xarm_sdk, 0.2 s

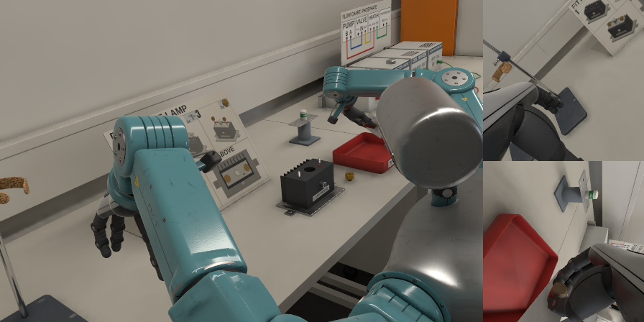R 556 -525 123, -50 -54 -68, 81 -56 -14, 14, tips 15 32 124, 23 61 125, 6 61 125. L 429 398 232, 0 0 -100, -100 0 0, 96, tips 15 12 123, 21 -106 124, 4 -106 125. Base. Camera -86 704 603, 64 -67 -39, -75 -65 -10
right.set_servo_cartesian([555.7, -525.3, 123.5, -168.0, 46.2, 64.0])
right.set_gripper_position(124)
right.move_thumb(15.0, 31.9, 124.1)
right.move_index(23.4, 61.2, 125.5)
right.move_middle(5.7, 60.6, 124.8)
left.set_servo_cartesian([429.3, 397.9, 232.1, -180.0, 0.0, -90.0])
left.set_gripper_position(850)
left.move_thumb(15.1, 12.0, 123.1)
left.move_index(21.2, -105.7, 124.2)
left.move_middle(4.1, -106.2, 125.3)
base.move(0.0, 0.0, 0.0)

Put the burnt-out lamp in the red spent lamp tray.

right.set_servo_cartesian([554.6, -532.5, 103.8, -165.6, 52.0, 70.3])
right.set_gripper_position(0)
right.move_thumb(16.3, 49.8, 118.1)
right.move_index(21.9, 51.9, 122.3)
right.move_middle(5.5, 52.6, 121.8)
left.set_servo_cartesian([428.9, 397.8, 232.0, -180.0, 0.0, -90.0])
base.move(-0.1, 0.1, 0.0)
